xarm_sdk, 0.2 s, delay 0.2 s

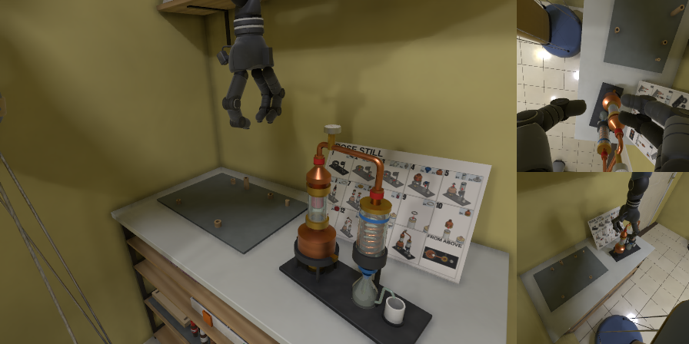R 549 -343 403, 1 -1 -100, 100 8 1, 50, tips 0 -37 160, 15 36 162, -15 36 162. Base. Camera 102 -747 535, 68 62 -38, 65 -75 -5
arm.set_servo_cartesian([548.7, -343.1, 402.7, 179.5, 0.6, 94.5])
arm.set_gripper_position(280)
arm.move_thumb(0.0, -36.8, 160.0)
arm.move_index(15.2, 36.0, 162.1)
arm.move_middle(-15.2, 35.7, 161.9)
base.move(0.0, 0.0, 0.0)

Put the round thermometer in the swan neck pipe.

arm.set_servo_cartesian([529.2, -272.1, 382.8, 179.8, 0.3, 105.7])
arm.set_gripper_position(368)
arm.move_thumb(0.0, -47.6, 175.9)
arm.move_index(15.2, 43.7, 176.2)
arm.move_middle(-15.2, 44.2, 176.1)
